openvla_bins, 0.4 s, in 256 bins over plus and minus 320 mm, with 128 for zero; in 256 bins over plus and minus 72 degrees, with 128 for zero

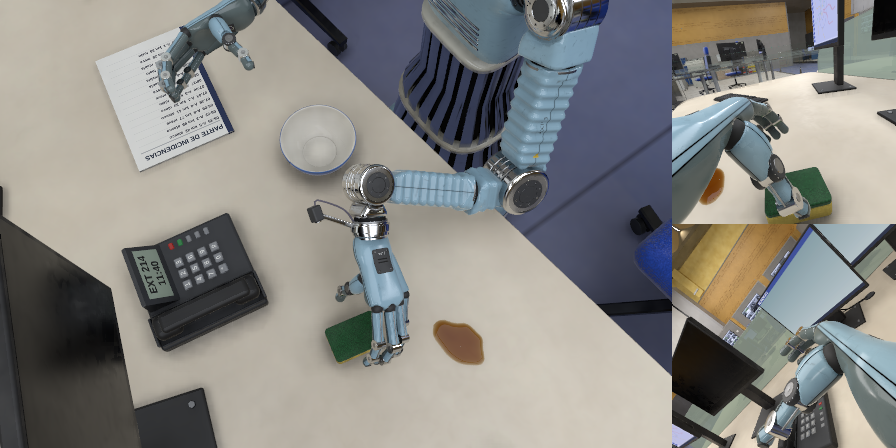R -210 -246 1048, 34 88 -33, -94 34 -7, 108, tips 16 23 126, 25 155 127, 7 155 127, -11 156 122, -28 156 103. L 36 175 1078, -38 61 70, -42 -79 46, 108, tips 16 -27 126, 25 -151 127, 6 -151 127, -11 -152 122, -28 -153 105. Camera 1168, -4 -34 -94

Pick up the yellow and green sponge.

128 128 128 128 128 128 255 128 128 128 128 128 128 128 128 128 128 128 128 128 128 128 125 138 146 128 128 128 232 128 126 129 128 129 128 128 129 128 128 130 128 128 130 128
